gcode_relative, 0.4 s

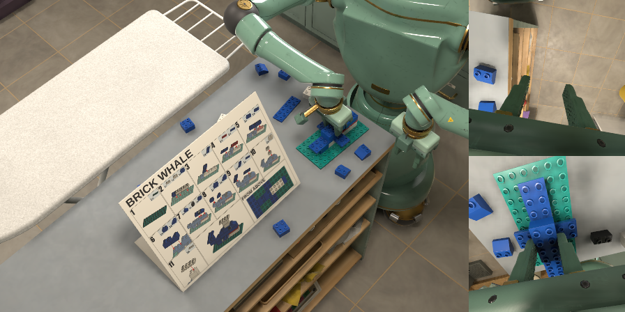R 437 -26 902, -17 5 -98, -29 -96 1, 30. L 436 185 916, 0 0 -100, 28 96 0, 48. Base. Camera 1298 337 2179, -42 -36 -83, -54 84 -8

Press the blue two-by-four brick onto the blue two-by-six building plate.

T1 G91 G1 X-1.8 Y1.3 Z-3.0 A0.0 B0.0 C0.0 S20.7
